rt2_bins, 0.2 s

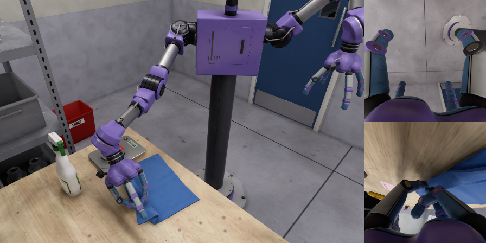R 838 -372 25, 35 40 -85, -52 83 18, 1, tips 0 -9 178, -25 0 113, 0 12 177, -140 0 160. L 444 406 299, 0 0 -100, 0 -100 0, 195, tips 0 110 179, 110 0 179, 0 -110 179, -110 0 179. Camera 1447 -177 816, -82 -4 -57, -5 100 0

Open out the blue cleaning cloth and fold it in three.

0 129 128 132 117 132 128 255 128 128 128 128 128 128 128 127 128 128 128 128 128 128 128 128 128 128 0 128 128 128 128 128 128 128 128 128 128 128 128
